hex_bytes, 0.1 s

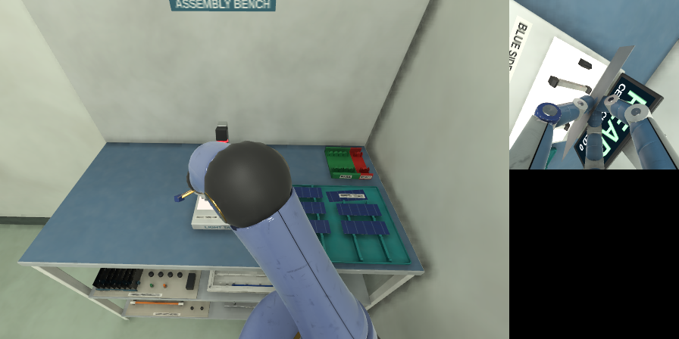R -161 619 519, -13 81 57, 0 -58 82, 0, tips 0 -8 147, 6 4 146, -6 4 146. Base. Head 0 46. Camera 736, 0 72 70, 100 0 0

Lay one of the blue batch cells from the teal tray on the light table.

800800800800800800FFF8008008008008008008008008008067477FF800800
